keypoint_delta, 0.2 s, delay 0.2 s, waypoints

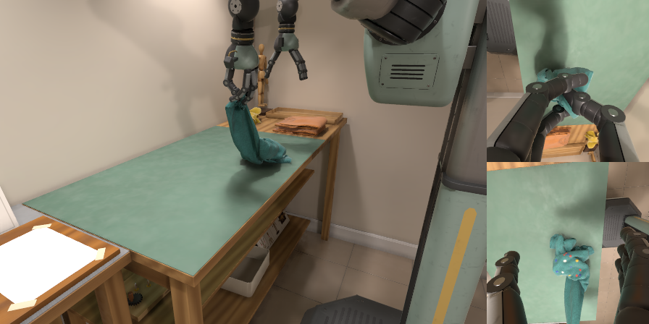R 158 103 1179, 0 100 0, 87 0 -49, 126, tips 0 -75 145, 23 74 147, 0 74 147, -23 74 147. L -11 135 854, -6 98 20, -90 -14 42, 0, tips 0 2 140, 23 14 139, 0 -15 150, -23 9 141. Base. Camera 1207, 0 36 93, 100 1 0

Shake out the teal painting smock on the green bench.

R500501501501500499501499499t500500500 L475431472494494519494497519t500483489i500500500m500525488r500502499
